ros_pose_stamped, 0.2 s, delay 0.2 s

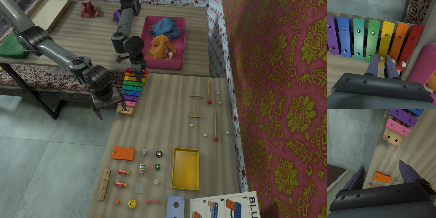R 533 32 945, 0 0 -100, 0 100 0, 94. L 319 224 862, 0 0 -100, -84 54 0, 22. Base. Camera 1015 58 1618, -50 22 -84, 41 91 0
right_pose: {position: {x: 0.5331, y: 0.0317, z: 0.9451}, orientation: {x: 0.000, y: -1.000, z: 0.000, w: 0.000}}
right_gripper: {position: 0.0940}
left_pose: {position: {x: 0.3189, y: 0.2244, z: 0.8616}, orientation: {x: -0.481, y: 0.877, z: 0.001, w: 0.001}}
left_gripper: {position: 0.0219}
base: {forward: 0.0000, left: 0.0000, turn_left: 0.000}

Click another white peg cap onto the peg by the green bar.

right_pose: {position: {x: 0.5332, y: 0.0317, z: 0.9451}, orientation: {x: 0.000, y: -1.000, z: 0.000, w: 0.000}}
left_pose: {position: {x: 0.3218, y: 0.2276, z: 0.8889}, orientation: {x: -0.481, y: 0.877, z: 0.001, w: 0.001}}
base: {forward: 0.0001, left: 0.0000, turn_left: 0.000}
